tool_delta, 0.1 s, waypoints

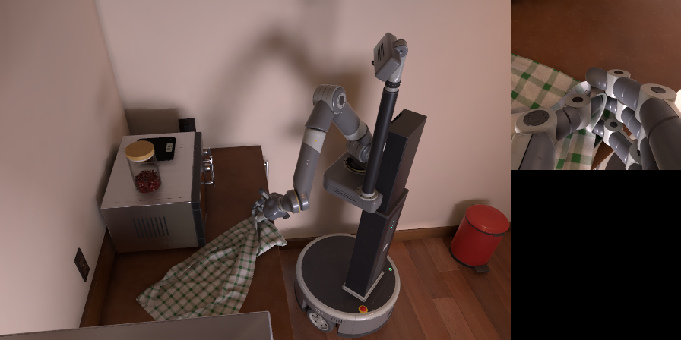R 0 1194 1161, -52 71 48, 55 -16 82, 0, tips 0 -6 176, 30 -2 175, 0 15 181, -30 0 175. Camera 2166, -1 64 77, 100 1 0

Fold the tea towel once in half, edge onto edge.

R496498504501499501501t500511494i500500500m500486494r500500500
